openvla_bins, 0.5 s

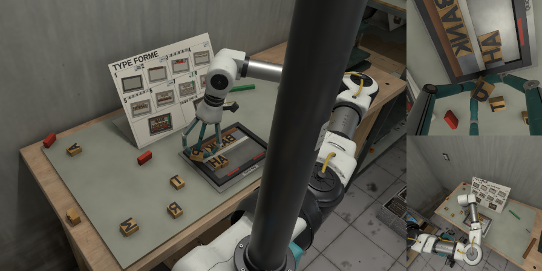R -18 46 1097, -23 71 67, -13 66 -74, 26, tips 0 -4 199, 25 14 199, -23 13 200. Base. Camera 854, 5 -74 -67

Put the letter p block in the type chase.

167 122 138 126 169 171 16 128 128 128 128 128 128 128 128 128 128 128 128
